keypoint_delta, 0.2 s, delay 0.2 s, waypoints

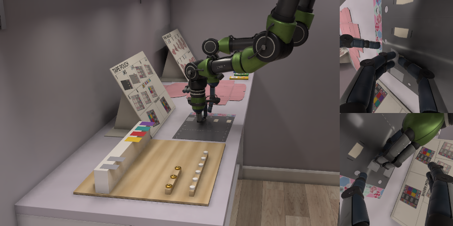R 109 477 1734, -49 72 -50, -67 -67 -31, 126, tips 0 -75 145, 12 74 147, -12 74 147. L 121 539 1700, 17 74 65, -19 67 -72, 4, tips 0 11 145, 12 -9 147, -12 -10 147. Base. Camera 562, -1 29 96, 100 3 0

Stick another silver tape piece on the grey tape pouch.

R498499500504501502503503498t500500500i500499500m500499500 L500501499502496505500502498t500499500i500500500m500501500 B500500500
